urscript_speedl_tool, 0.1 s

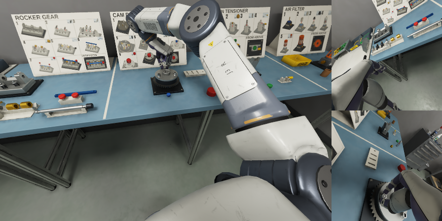R -5 303 601, 0 100 0, 99 0 -15, 3, tips 15 34 125, 16 58 125, 7 45 63, -10 43 56, -22 41 51. L -522 220 17, 0 100 0, 51 0 -86, 96, tips 15 12 123, 21 -106 124, 4 -106 125, -13 -107 122, -28 -104 102. Base. Head -31 46. Camera 384, 0 72 70, 100 0 0

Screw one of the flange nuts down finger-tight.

speedl(in_tool([0.000, 0.000, 0.000, -0.02, -0.01, -1.89]), a=5) # right
rq_move(238) # right
set_thumb([-0.001, -0.013, 0.001]) # right
set_index([-0.001, 0.018, 0.000]) # right
set_middle([0.000, 0.000, 0.000]) # right
set_ring([0.000, 0.000, 0.000]) # right
set_little([0.000, 0.000, 0.000]) # right
speedl(in_tool([0.000, 0.000, 0.000, 0.00, 0.00, 0.00]), a=5) # left
rq_move(0) # left
set_thumb([0.000, 0.000, 0.000]) # left
set_index([0.000, 0.000, 0.000]) # left
set_middle([0.000, 0.000, 0.000]) # left
set_ring([0.000, 0.000, 0.000]) # left
set_little([0.000, 0.000, 0.000]) # left
set_base([0.000, 0.000, 0.00])
set_head([0.00, 0.00])
